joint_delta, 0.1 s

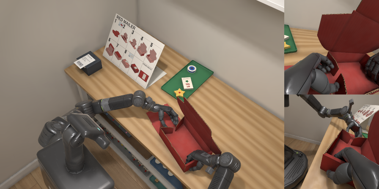R joints 63 39 -35 76 103 -102 -45, 489 -216 823, -38 14 -92, 13 99 9, 4, tips 15 38 124, 21 57 125, 4 57 125, -12 54 120, -27 75 109. L joints 59 30 -46 91 77 -49 42, 581 4 848, -19 -80 -57, -97 23 0, 42, tips 14 -18 124, 21 -75 125, 4 -75 125, -13 -76 122, -27 -78 109. Torso joints 179. Base. Camera -24 -469 2045, 41 48 -78, 75 -66 -1

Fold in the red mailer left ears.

R496496496486503495501496t500520492i499484493m500499500r500499500l500500500 L502489493506479503521499t502500500i501500500m500500500l500499500 B500500500
